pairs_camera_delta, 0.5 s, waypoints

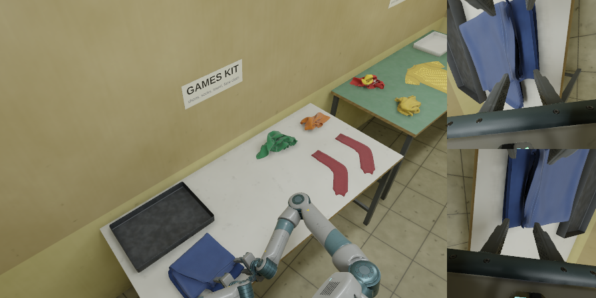R 82 570 1623, -39 27 88, -58 -82 0, 54. L -15 640 1558, -38 27 89, 58 81 0, 54. Base. Camera 1625, -6 -72 -70

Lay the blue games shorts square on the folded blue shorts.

R: position x=+32 y=-61 z=-31 rotation rx=-11.7 ry=+8.5 rz=-7.7 | L: position x=-25 y=-21 z=-67 rotation rx=-11.7 ry=+8.3 rz=-7.5 | base forward=+0 left=+0 turn_left=+0.0
